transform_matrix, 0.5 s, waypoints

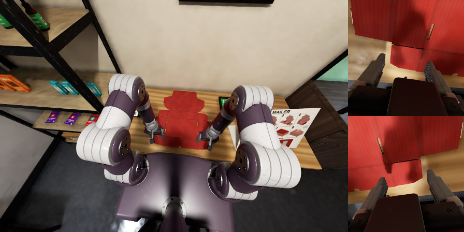R 302 -164 49, -1 6 -100, 0 -100 -6, 84. L 303 164 51, 0 -6 -100, 0 -100 6, 84. Base. Camera 12 9 801, 53 7 -85, 12 -99 0
right matrix: 1.000 0.003 -0.011 0.302 0.004 -0.998 0.059 -0.164 -0.010 -0.059 -0.998 0.049; gripper: 0.084
left matrix: 1.000 0.004 -0.004 0.303 0.004 -0.998 -0.056 0.164 -0.004 0.056 -0.998 0.051; gripper: 0.084
base: 0.000 0.000 0.000

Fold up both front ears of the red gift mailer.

right matrix: 1.000 0.004 -0.002 0.302 0.004 -0.998 0.059 -0.163 -0.002 -0.059 -0.998 0.022
left matrix: 1.000 0.002 0.004 0.302 0.003 -0.998 -0.056 0.165 0.003 0.056 -0.998 0.023
